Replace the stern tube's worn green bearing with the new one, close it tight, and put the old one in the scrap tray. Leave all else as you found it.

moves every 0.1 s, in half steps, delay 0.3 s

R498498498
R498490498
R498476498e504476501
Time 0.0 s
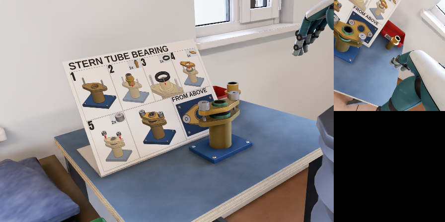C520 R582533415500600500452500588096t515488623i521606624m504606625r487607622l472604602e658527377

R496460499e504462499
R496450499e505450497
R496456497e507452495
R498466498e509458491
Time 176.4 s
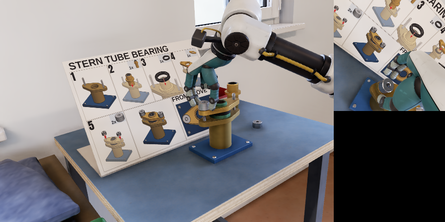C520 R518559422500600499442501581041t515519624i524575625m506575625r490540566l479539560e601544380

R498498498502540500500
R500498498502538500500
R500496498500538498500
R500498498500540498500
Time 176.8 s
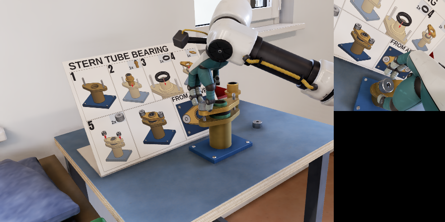C520 R517559422499600499467501594041t515519624i524575625m506575625r490540566l479539560e594544374

R500496498500540500500
R501498496500540500500
R500496498500536500500
R498496498500522500500
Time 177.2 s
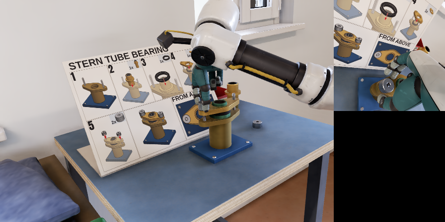C520 R517559423500600499495501600041t515519624i524575625m506575625r490540566l479539560e587543371

R500496498500508500500
hold
hold
hold
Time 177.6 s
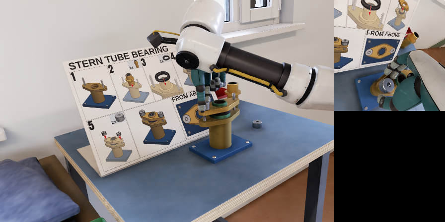C520 R517559422499600499519501598041t515519624i524575625m506575625r490540566l479539560e581542370

hold
Rt500504500i500495500m500496500
hold
Rt499504500i500495500m500496500
Rt499503500i500495500m500496500
Rt500503500i500495500m500496500
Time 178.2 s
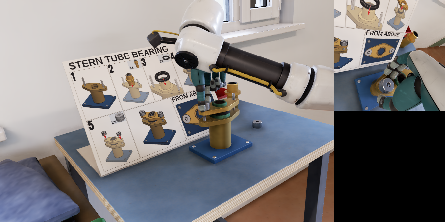C520 R517559422499600499520501598039t516520624i524573625m506574625r490540566l479539560e581542370

Rt500503500i500495500m500496500
Rt500503500i500495500m500496500
Rt500503500i500495500m500496500
Rt500504500i500500499m500495500
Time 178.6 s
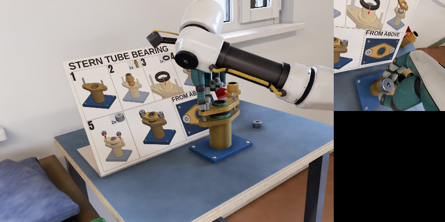C520 R517559422499600499520501598028t515524624i524566625m506568625r490540566l479539560e581542370

Rt500502499i499498499m500499499
Rt501509498i499494498m500497498r500500498l500500498
Rt501511497i499493498m500495497r500500497
Rm500495498r500500497l501500497
Ri499493499r500500497
Rr500500497l501500497
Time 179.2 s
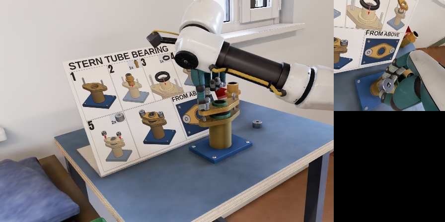C520 R517559422499600499520501598021t515528624i524563625m506564625r490540565l479539558e581542370

Rr500500497
Rr500500497l500500498
R500498498500492500500t500510498i499493498r500501497l500500498
R500498498500476500500
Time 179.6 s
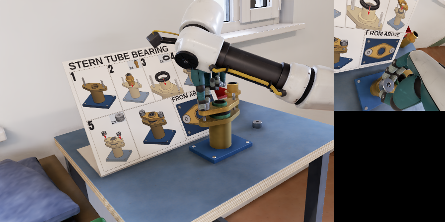C520 R517559422499600499520501598020t515528624i524562626m506564625r490540561l479539555e581542370

R500496498500464500500t501511497m500495498r500501498l500501498
R502496498500460500500
R502496498500460500500
R500498498500460500500r499501499l500501499
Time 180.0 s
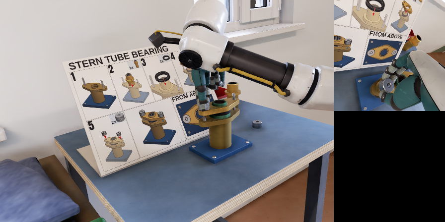C520 R517559422499600499512501599020t515528624i524562626m506564625r490540558l479539553e583542370

R500498498500460500500t500512497
R500496498502460500500t500510498m500496499r500502499
R500498498502458500500l500501500
R500498498500458502500r500501500
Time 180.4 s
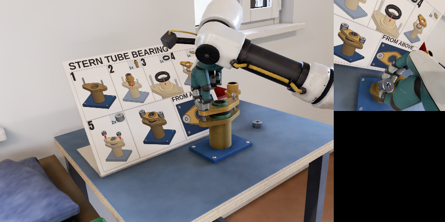C520 R517559422500600499480501598020t516528624i524562626m506564624r490541556l478541551e590544372

R500498498498460502500t500511497
R500498498500460500500t500513496m500495498
R500498498500460500500t500514496i498492497
R500498498500460500500t500516496m499494498
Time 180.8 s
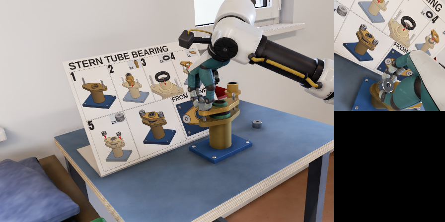C520 R517559422500600499452501588020t516528624i524562626m506563625r490543556l478542551e597545376

R500498498500460500500i498491497
R500498498500460500500m500494498
R500498500500462500500
R502498500500460500500
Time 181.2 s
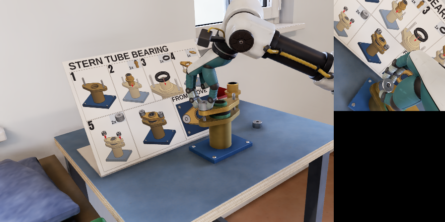C520 R517559422500600499428501570020t516528624i524562625m506563625r490543556l478542551e604544384

R502498500500460500500
R500498500500460500500
R500496500500460500500
R500498500500460500500
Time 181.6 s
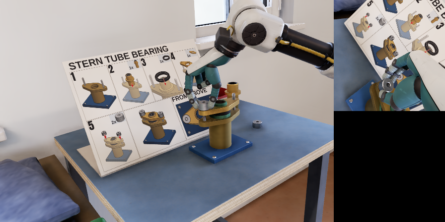C520 R518559422501600500411501546019t516528624i524562626m506563625r490543556l478542551e611540395

R500498500500460500500
R500498500500460500500
R500498500498460500500
R500498500498460500500
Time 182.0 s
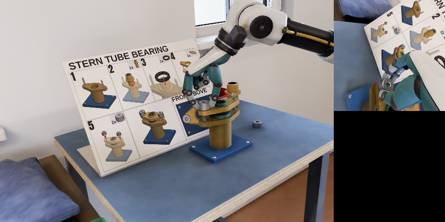C520 R518559422501600500402501519019t516528624i524562626m506563625r490543556l478542551e617533407

R500498500500460500500t499515495
R500498500500460500500
R500498500500460500500
R500498502500460500500
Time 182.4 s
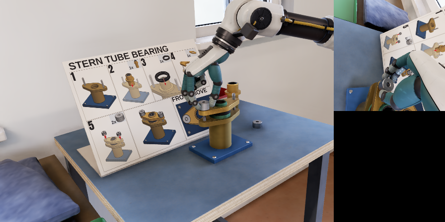C520 R518559422501600500401501489019t516528624i524562626m506563625r490543556l478542551e619525418

R498498502500460500500
R498498500500460500500
R498496500500460500500
R498498500500460500500
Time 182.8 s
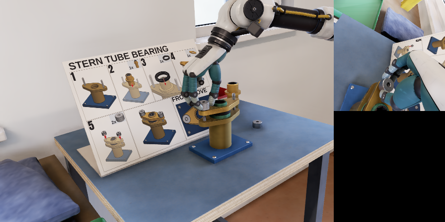C520 R518559422501600500408501461019t515529624i524562626m506564625r490543556l478542551e618520424

R498498500500460500500
R498498500500460500500
R498498500500460498500
R498498500500460498500
